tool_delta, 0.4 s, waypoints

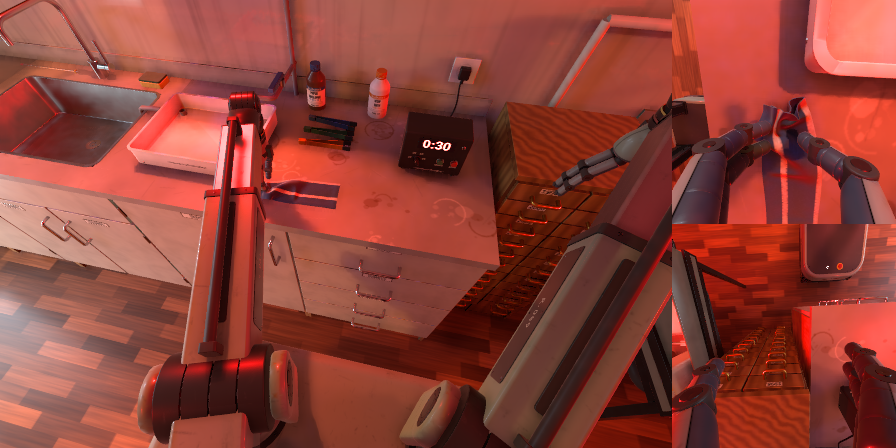R 521 459 398, 0 100 0, -98 0 21, 126, tips 0 -75 146, 12 74 147, -12 74 147. L -206 665 619, 0 100 0, 21 0 98, 28, tips 0 23 146, 12 -22 147, -12 -22 146. Camera 1615, 0 82 57, 100 0 0

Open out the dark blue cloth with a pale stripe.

R500500500 L501500481500500500507t500503500i500497500m500497500
